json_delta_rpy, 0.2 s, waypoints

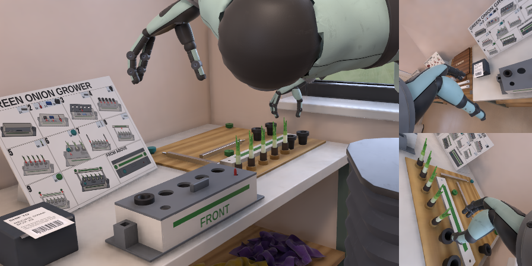R 261 -584 122, 0 1 -100, 100 2 0, 50, tips 13 8 104, 20 70 105, 5 71 105. L 457 114 335, 0 0 -100, -100 0 0, 81, tips 13 10 103, 18 -89 104, 3 -90 105. Base. Camera 294 807 421, 16 -96 -25, -99 -16 -5

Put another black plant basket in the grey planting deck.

{"right": {"position": {"x": -6.3, "y": -13.4, "z": -32.7}, "rotation": {"roll": -0.5, "pitch": 0.1, "yaw": -1.1}, "grip": 0.62, "thumb": {"thumb_x": 0.1, "thumb_y": 0.2, "thumb_z": 0.2}, "index": {"index_x": 0.0, "index_y": 0.2, "index_z": 0.0}, "middle": {"middle_x": 0.0, "middle_y": 0.2, "middle_z": 0.0}}, "left": {"position": {"x": 0.6, "y": 0.3, "z": -0.3}}, "base": {"forward": 0.0, "left": 0.2, "turn_left": 0.0}}
